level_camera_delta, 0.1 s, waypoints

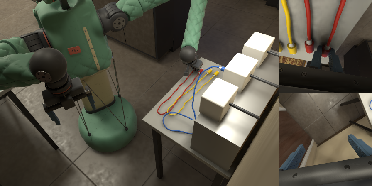R -266 561 414, 0 100 0, 90 0 44, 110. L 246 957 990, 32 87 38, -76 0 65, 18. Base. Camera 974, -8 76 65, 99 10 0

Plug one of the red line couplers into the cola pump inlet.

R500500500500500500500 L500486501500499500482 B500499500
